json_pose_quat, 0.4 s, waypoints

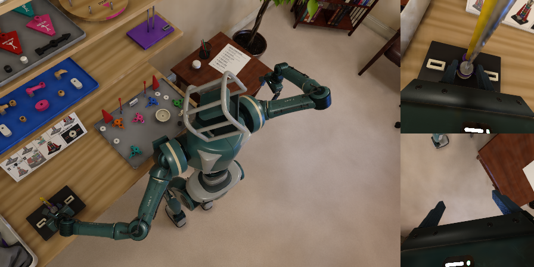R 169 -518 226, 0 0 -100, 99 -17 0, 110. L 193 733 70, 70 20 -69, 27 -96 0, 43. Base. Camera -331 508 1553, 31 -36 -88, -54 -83 15
{"right": {"position": [0.169, -0.518, 0.226], "rotation": [0.001, 0.766, 0.643, 0.001], "gripper": 0.110}, "left": {"position": [0.193, 0.733, 0.070], "rotation": [0.054, -0.910, -0.125, -0.391], "gripper": 0.043}, "base": [0.000, 0.000, 0.000]}

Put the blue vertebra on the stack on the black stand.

{"left": {"position": [0.172, 0.720, 0.084], "rotation": [0.051, -0.912, -0.125, -0.386]}}
